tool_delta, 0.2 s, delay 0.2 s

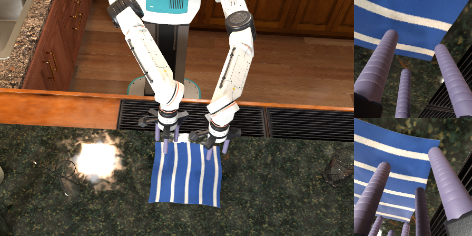R 23 1178 787, -1 99 -15, -83 7 55, 63. L 199 1181 762, 1 100 -2, -45 2 89, 61. Camera 1218, 4 79 61, 100 -5 0

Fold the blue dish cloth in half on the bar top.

R502500501 L501499501
